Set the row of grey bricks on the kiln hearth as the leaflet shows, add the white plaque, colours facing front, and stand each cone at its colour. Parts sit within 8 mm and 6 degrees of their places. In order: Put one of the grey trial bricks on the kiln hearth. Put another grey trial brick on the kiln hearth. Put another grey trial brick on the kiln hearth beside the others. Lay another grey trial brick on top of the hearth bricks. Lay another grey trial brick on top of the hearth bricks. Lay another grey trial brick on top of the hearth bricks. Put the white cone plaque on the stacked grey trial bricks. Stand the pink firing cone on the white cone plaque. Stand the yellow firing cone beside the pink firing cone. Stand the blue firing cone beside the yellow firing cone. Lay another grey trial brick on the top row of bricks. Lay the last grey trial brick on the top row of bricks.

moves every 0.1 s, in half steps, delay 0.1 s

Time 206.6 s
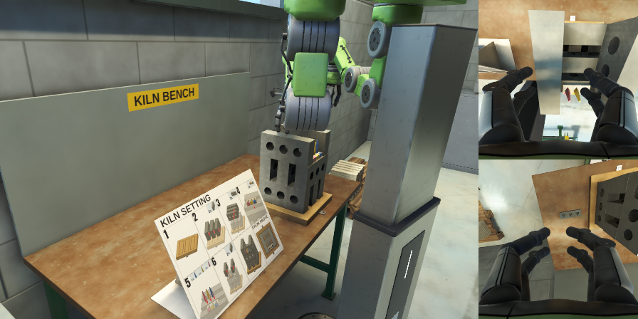C521 R607571630500600501432501427024t518480646i518520646m482523647r482477646e613534558 L549578558500600500557500582080t519547647i518452646m482452646r482548647e543543482

L503448538
L500458516
L499470502
L499482497502500501500
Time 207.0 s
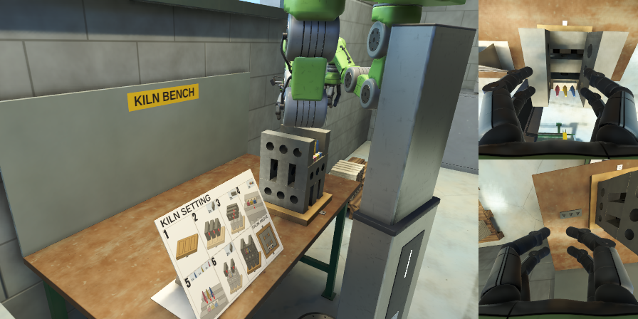C521 R607571630500600501432500427024t518480646i518520646m482523647r482477646e613534557 L550569566501600499557500582080t519547647i518452646m482452646r482548647e544532492

L499490497
L501496498
hold
hold
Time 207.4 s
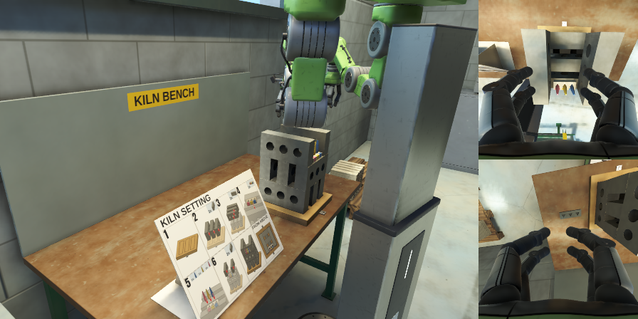C521 R607571630500600501432500427024t518480646i518520646m482523647r482477646e613534558 L550567566501600500557500582080t519547647i518452646m482452646r482548647e544531493

hold
hold
L498498495
hold
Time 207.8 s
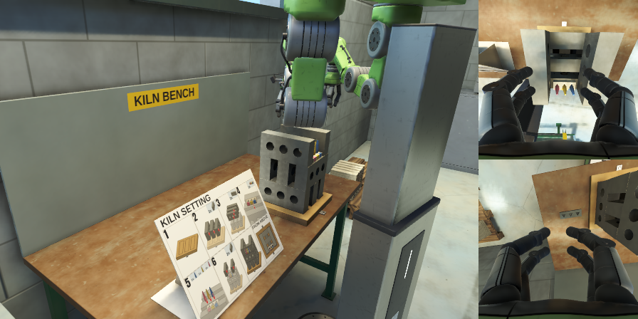C521 R607571630500600501432500427024t518480646i518520646m482523647r482477646e613534557 L549567566501600500557500582080t519547647i518452646m482452646r482548647e544531493

hold
hold
hold
hold
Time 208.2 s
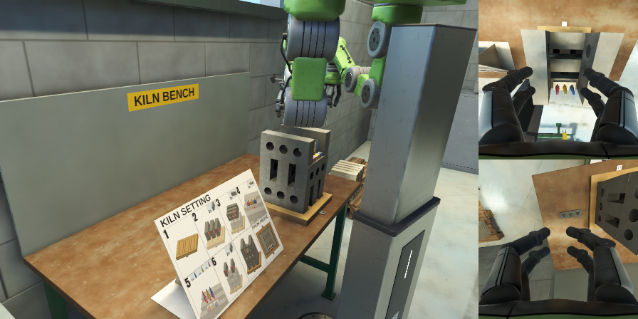C521 R607571630500600501432500427024t518480646i518520646m482523647r482477646e613534558 L549567566501600500557500582080t519547647i518452646m482452646r482548647e544531493

hold
hold
hold
hold
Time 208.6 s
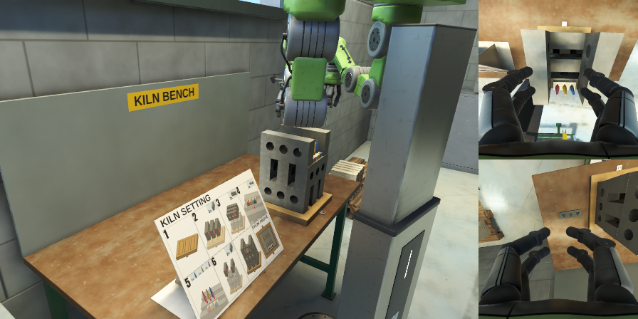C521 R607571630500600501432500427024t518480646i518520646m482523647r482477646e613534558 L549567566501600500557500582080t519547647i518452646m482452646r482548647e544531493

done
